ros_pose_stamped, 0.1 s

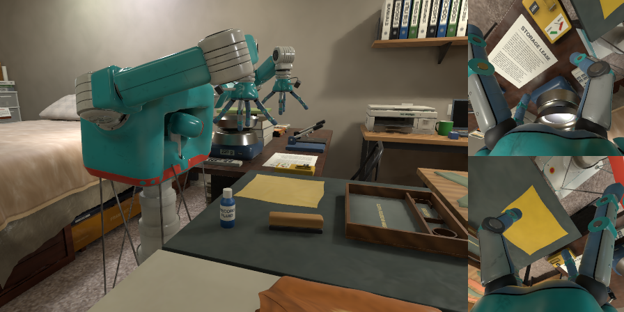R 304 39 984, 0 -1 -100, -11 99 -1, 90, tips 0 -54 123, 93 0 112, 0 49 123, -93 0 112. L 347 391 1004, 1 4 -100, 11 -99 -4, 90, tips 0 54 123, 96 0 108, 0 -49 123, -96 0 108. Base. Camera 589 -802 1095, -34 91 -23, 93 36 0
right_pose: {position: {x: 0.3037, y: 0.0388, z: 0.9838}, orientation: {x: -0.057, y: 0.998, z: -0.004, w: 0.002}}
right_gripper: {position: 0.0901}
right_thumb: {thumb_x: 0.0000, thumb_y: -0.0542, thumb_z: 0.1233}
right_index: {index_x: 0.0928, index_y: 0.0000, index_z: 0.1116}
right_middle: {middle_x: 0.0000, middle_y: 0.0493, middle_z: 0.1234}
right_ring: {ring_x: -0.0927, ring_y: 0.0000, ring_z: 0.1116}
left_pose: {position: {x: 0.3468, y: 0.3912, z: 1.0041}, orientation: {x: -0.998, y: -0.053, z: -0.005, w: 0.018}}
left_gripper: {position: 0.0897}
left_thumb: {thumb_x: 0.0000, thumb_y: 0.0538, thumb_z: 0.1233}
left_index: {index_x: 0.0959, index_y: 0.0000, index_z: 0.1083}
left_middle: {middle_x: 0.0000, middle_y: -0.0493, middle_z: 0.1233}
left_ring: {ring_x: -0.0959, ring_y: 0.0000, ring_z: 0.1083}
base: {forward: 0.0000, left: 0.0000, turn_left: 0.000}

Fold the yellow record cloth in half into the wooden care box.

right_pose: {position: {x: 0.3196, y: 0.0275, z: 0.9811}, orientation: {x: -0.110, y: 0.994, z: -0.004, w: 0.001}}
right_gripper: {position: 0.0740}
right_thumb: {thumb_x: 0.0000, thumb_y: -0.0472, thumb_z: 0.1233}
right_index: {index_x: 0.0968, index_y: 0.0000, index_z: 0.1077}
right_middle: {middle_x: 0.0000, middle_y: 0.0383, middle_z: 0.1235}
right_ring: {ring_x: -0.0968, ring_y: 0.0000, ring_z: 0.1077}
left_pose: {position: {x: 0.3561, y: 0.3634, z: 1.0013}, orientation: {x: -0.994, y: -0.106, z: -0.009, w: 0.015}}
left_gripper: {position: 0.0726}
left_thumb: {thumb_x: 0.0000, thumb_y: 0.0468, thumb_z: 0.1233}
left_index: {index_x: 0.0960, index_y: 0.0000, index_z: 0.1082}
left_middle: {middle_x: 0.0000, middle_y: -0.0373, middle_z: 0.1233}
left_ring: {ring_x: -0.0960, ring_y: 0.0000, ring_z: 0.1082}
